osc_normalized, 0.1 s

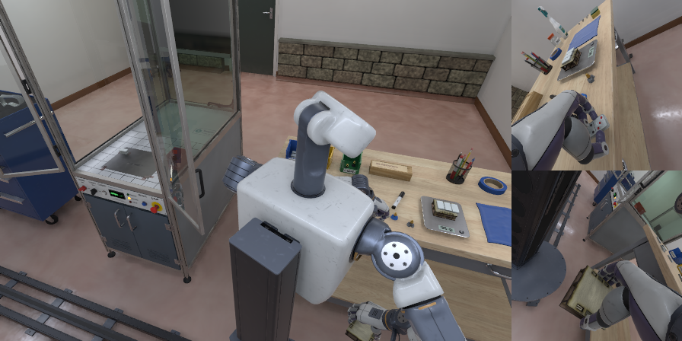R 172 -217 820, 14 1 -99, 0 100 1, 75, tips 15 2 126, 21 92 126, 4 92 126, -13 94 122, -27 93 107. L 563 -72 925, 0 0 -100, -73 68 0, 12, tips 18 -25 108, 18 -61 110, 6 -43 68, -9 -40 60, -21 -40 55. Base. Camera -440 -250 1860, 61 51 -60, 64 -77 0

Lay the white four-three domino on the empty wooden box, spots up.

[0.000, 0.000, 0.000, 0.000, 0.000, 0.000, -0.25, 0.000, 0.000, 0.000, 0.000, 0.000, 0.000, 0.000, 0.000, 0.000, 0.000, 0.000, 0.000, 0.000, 0.000, 0.000, -0.009, 0.002, 0.006, 0.000, 0.000, 0.000, 1.00, 0.000, 0.000, 0.000, 0.000, 0.000, 0.000, 0.000, 0.000, -0.012, 0.000, -0.005, -0.011, -0.001, -0.007, -0.013, 0.000, 0.000, 0.000]
